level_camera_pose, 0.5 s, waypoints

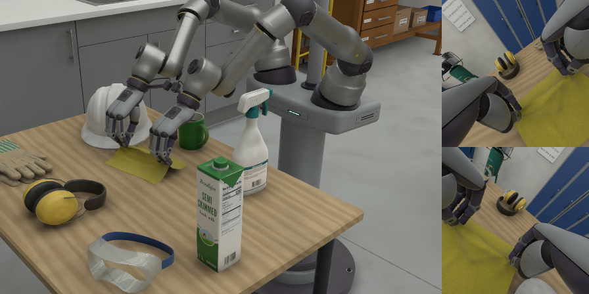R -260 649 1356, -1 100 -4, -63 -4 -78, 0, tips 17 53 133, 23 61 137, 6 62 137, -12 58 134. L -141 650 1260, -4 100 -2, 69 4 72, 0, tips 17 -50 133, 23 -63 137, 6 -60 136, -13 -59 134. Camera 699, 1 44 90, 100 -2 0
R435662589499600496437496422000t500500500i500500500m500500500r500500500 L465662565496600498569504572000t500500500i500500500m500500500r500500500

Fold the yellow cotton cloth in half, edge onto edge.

R432650581492599490435487425000t504525486i498480491m500490495 L461650555489599492571513569000t504472485i498521491m500509496r500501500
